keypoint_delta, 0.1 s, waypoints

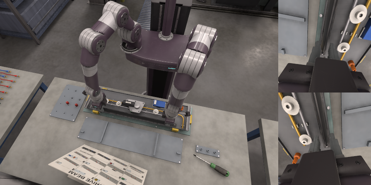R -263 941 437, 0 100 0, -23 0 -97, 29. L 156 939 334, 0 100 0, 24 0 97, 24. Base. Camera 1015, -2 87 50, 100 2 0

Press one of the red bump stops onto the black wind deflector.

R492464503500500505497500496 L505459501502499499501499499 B500501500
